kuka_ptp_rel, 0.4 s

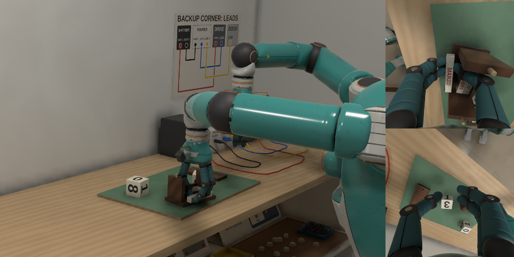R joints 105 91 -66 122 -75 91 135, 419 -277 160, 0 0 -100, -20 98 0, 27, tips 0 -23 145, 12 22 146, -12 22 147. L joints 118 15 -86 63 -82 82 46, 507 -120 37, -1 1 -100, 89 -45 -2, 10, tips 0 14 145, 12 -13 147, -12 -13 146. Torso joints 404. Camera 208 1465 564, 19 -96 -21, -98 -20 5

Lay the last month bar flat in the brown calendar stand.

R: GRIP(27.3)
L: GRIP(12.2)
L: SET_thumb({thumb_x 0.0, thumb_y 12.3, thumb_z 4.2})
L: SET_index({index_x 0.0, index_y -11.0, index_z 3.3})
L: SET_middle({middle_x 0.0, middle_y -9.7, middle_z 3.4})
